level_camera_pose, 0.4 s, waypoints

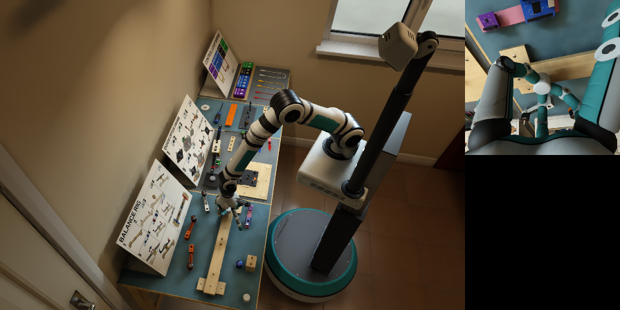R -10 1328 797, 0 100 0, -98 0 -21, 20, tips 0 -20 131, 112 -36 130, 11 14 132, -10 13 132, -111 -36 130. Base. Camera 1378, 1 76 65, 100 -1 0
R498832449500600500402500479020t500500500i500500500m500500500r500500500l500500500 B500500500

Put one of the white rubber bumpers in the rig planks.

R497833449500600501402500480005t500516488i501500499m491485488r508487489l499500499
